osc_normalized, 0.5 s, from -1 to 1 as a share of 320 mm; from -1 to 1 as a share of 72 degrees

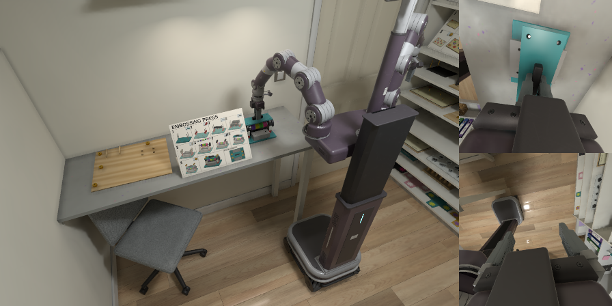R 230 -469 328, 0 -1 -100, 0 -100 1, 94. L 494 300 138, 0 0 -100, 100 -1 0, 15. Base. Camera -841 912 1094, 73 -23 -65, -34 -94 -5

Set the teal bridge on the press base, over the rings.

[0.000, 0.000, 0.000, 0.000, 0.000, 0.000, -0.99, 0.001, -0.001, -0.016, 0.000, 0.000, 0.000, 1.00, 0.000, 0.000, 0.000]
